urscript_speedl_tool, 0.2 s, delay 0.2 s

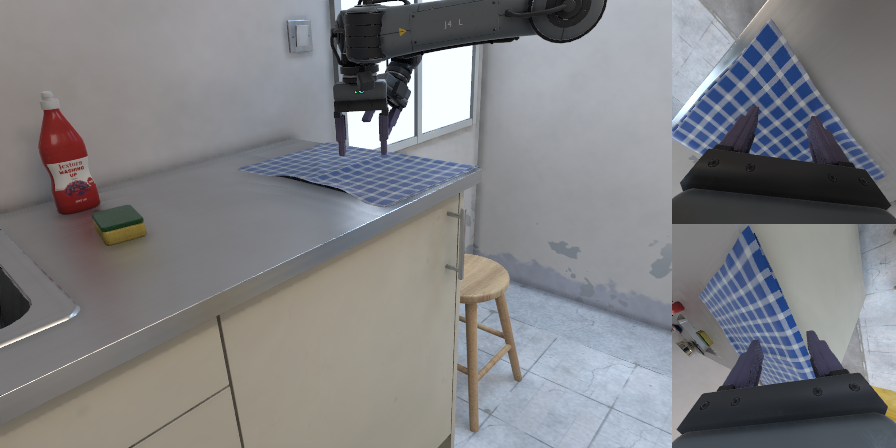R 92 234 1240, -44 78 -44, 70 61 38, 62. L 38 213 895, 0 100 0, -99 0 12, 68. Base. Camera 1203, -2 38 93, 100 7 0

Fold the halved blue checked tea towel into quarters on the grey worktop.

speedl(in_tool([-0.049, 0.051, 0.009, 0.65, -0.08, -0.17]), a=5) # right
rq_move(79) # right
speedl(in_tool([-0.020, 0.087, 0.006, 0.01, 0.00, 0.49]), a=5) # left
rq_move(59) # left
set_base([0.000, 0.000, 0.00])
